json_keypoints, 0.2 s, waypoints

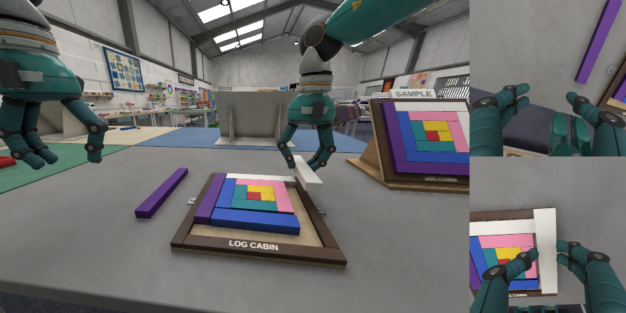R 547 -104 85, 0 0 -100, 0 -100 0, 25, tips 0 -22 145, 12 20 146, -12 20 146. L 415 317 131, 0 0 -100, 26 -96 0, 57, tips 0 38 145, 12 -36 147, -12 -37 147. Base. Camera 201 11 217, 94 11 -33, 11 -99 0
{"right": {"points": [546.8, -104.0, 205.2, 547.2, -81.1, 85.3, 547.1, -125.9, 85.1], "thumb": [0.0, -22.0, 144.9], "index": [11.5, 19.8, 146.3], "middle": [-11.5, 19.9, 146.4]}, "left": {"points": [414.7, 317.3, 251.5, 425.5, 279.6, 131.7, 405.1, 354.2, 131.3], "thumb": [0.0, 37.8, 145.4], "index": [11.5, -36.3, 146.6], "middle": [-11.5, -36.9, 146.6]}, "base": [0.0, 0.0, 0.000]}

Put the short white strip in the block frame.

{"right": {"points": [536.4, -101.1, 201.2, 536.8, -85.6, 81.3, 536.7, -115.8, 81.1], "thumb": [0.0, -12.7, 141.9], "index": [11.5, 11.5, 143.7], "middle": [-11.5, 11.6, 143.7]}, "left": {"points": [414.8, 317.4, 251.4, 425.6, 279.4, 131.6, 405.1, 354.6, 131.2], "thumb": [0.0, 37.6, 145.6], "index": [11.5, -36.7, 146.7], "middle": [-11.5, -37.3, 146.7]}, "base": [-0.1, -0.1, 0.000]}
